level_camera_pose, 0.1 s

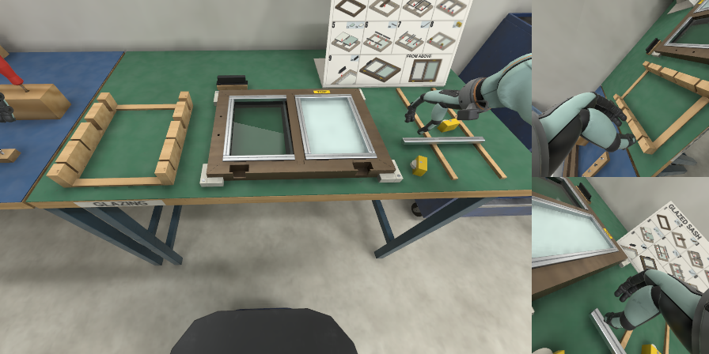R 378 366 409, -4 100 2, -29 -3 96, 30, tips 12 18 105, 17 61 105, 4 61 105. L -411 226 249, 0 100 0, 2 0 -100, 24, tips 13 -21 105, 17 -58 105, 3 -58 105. Base. Camera 429, 0 83 56, 100 -1 0
R595591352496600502471497596030t500500500i500500500m500500500 L397556312500600500502500400024t500500500i500500500m500500500 B500500500

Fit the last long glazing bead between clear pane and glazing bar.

R608592352499600501484498599030 L397556312500600500503500400024m500499500
